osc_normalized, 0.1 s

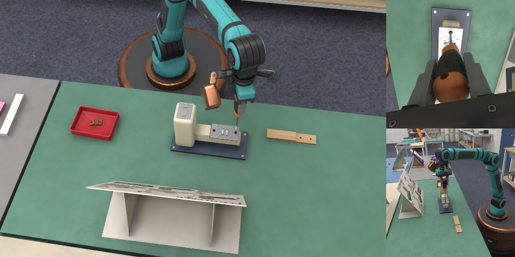R 724 363 241, 0 -1 -100, 96 28 0, 33. Camera 1519 351 1295, -54 -9 -83, -14 99 -2

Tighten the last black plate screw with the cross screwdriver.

[-0.001, 0.001, 0.013, 0.000, 0.000, 0.000, 0.97]
